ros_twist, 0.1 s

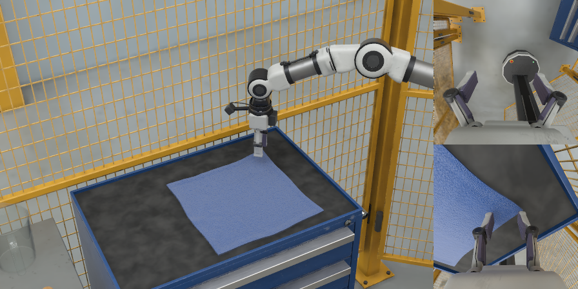R 582 -675 999, 0 0 -100, -68 -74 0, 44. L 563 247 1147, 0 0 -100, 0 -100 0, 96. Camera 1354 716 2148, -34 -74 -58, -90 44 -4

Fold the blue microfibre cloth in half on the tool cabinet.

right_twist: {linear: {x: 0.009, y: -0.004, z: -0.030}, angular: {x: 0.00, y: 0.00, z: 0.00}}
right_gripper: {position: 0.044}
left_twist: {linear: {x: 0.000, y: 0.000, z: 0.000}, angular: {x: 0.00, y: 0.00, z: 0.00}}
left_gripper: {position: 0.096}
